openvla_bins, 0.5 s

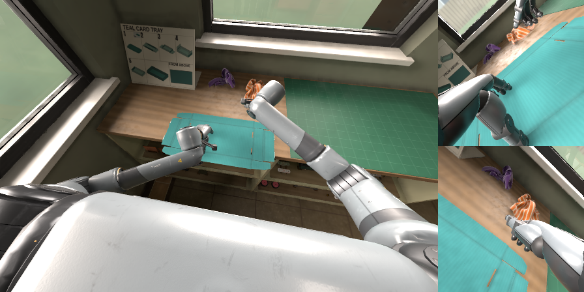R 174 -131 714, -3 65 76, 17 -75 64, 0, tips 67 95 80, 27 81 105, 6 85 111, -16 79 106. L -61 -22 713, 1 48 88, -23 86 -46, 96, tips 17 10 122, 29 -106 123, 6 -107 124, -18 -107 121. Base. Head 10 60. Camera 1423, 0 -50 -87

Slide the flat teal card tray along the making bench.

93 106 153 128 128 128 0 128 128 128 128 128 128 128 128 128 128 128 128 128 128 128 128 128 128 255 128 128 128 128 128 128 128 128 128 128 128 128 128 128 128 128 128
